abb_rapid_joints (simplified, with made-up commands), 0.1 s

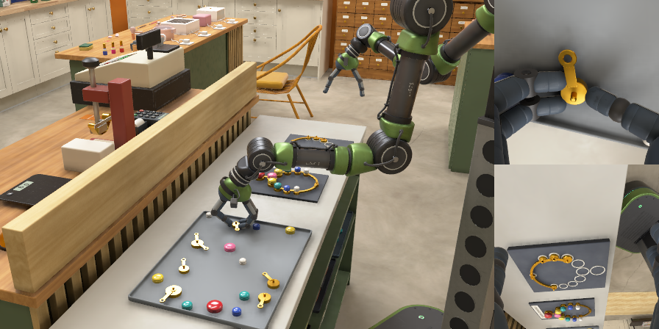R joints 9 37 69 36 -83 146, 700 -230 993, -14 22 -97, -84 -54 0, 126, tips 0 -75 146, 12 74 147, -12 74 147. L joints 56 0 96 8 -57 167, 345 590 828, 0 0 -100, 70 71 0, 15, tips 0 16 129, 12 -16 131, -12 -15 131. Torso joints 683. Base. Camera -711 1380 1608, 72 -57 -41, -62 -79 0
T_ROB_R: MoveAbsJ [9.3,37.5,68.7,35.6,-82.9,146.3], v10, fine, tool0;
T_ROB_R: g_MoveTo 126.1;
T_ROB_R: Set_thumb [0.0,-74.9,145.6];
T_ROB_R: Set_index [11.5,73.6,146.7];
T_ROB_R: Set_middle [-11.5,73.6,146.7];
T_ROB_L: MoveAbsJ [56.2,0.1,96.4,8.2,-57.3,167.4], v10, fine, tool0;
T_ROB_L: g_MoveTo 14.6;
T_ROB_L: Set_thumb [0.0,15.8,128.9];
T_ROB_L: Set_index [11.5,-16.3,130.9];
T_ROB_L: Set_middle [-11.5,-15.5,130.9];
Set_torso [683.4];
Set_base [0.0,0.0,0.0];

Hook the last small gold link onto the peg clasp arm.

T_ROB_L: MoveAbsJ [56.1,0.1,97.8,8.0,-58.5,167.7], v60, fine, tool0;
T_ROB_L: g_MoveTo 0.0;
T_ROB_L: Set_thumb [0.0,13.3,127.1];
T_ROB_L: Set_index [11.5,-13.2,129.7];
T_ROB_L: Set_middle [-11.5,-12.5,129.7];
